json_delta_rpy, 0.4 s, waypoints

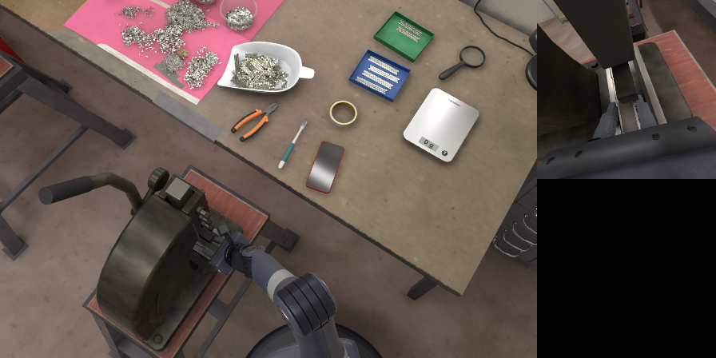R 472 244 794, 48 51 -71, 72 -69 0, 32. Camera 39 167 2306, 37 -7 -93, -19 -98 0

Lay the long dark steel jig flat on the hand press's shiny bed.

{"arm": {"position": {"x": 9.2, "y": 12.9, "z": -5.1}, "rotation": {"roll": 5.3, "pitch": -4.6, "yaw": 0.2}, "grip": 0.00}}
